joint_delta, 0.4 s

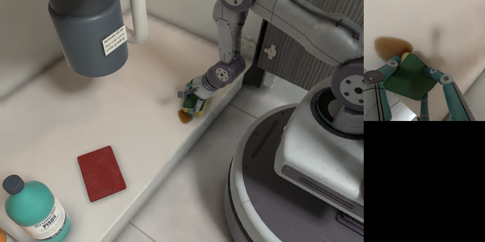R joints 5 69 118 -40 47, 469 -34 34, 53 -4 -85, 51 -78 36, 63, tips 0 -53 123, 6 4 124, -48 28 123. Torso joints 105. Camera 94 547 789, 35 -50 -79, -81 -58 1

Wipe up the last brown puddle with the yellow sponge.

R406501494504504485t500502500i499500500m504497501
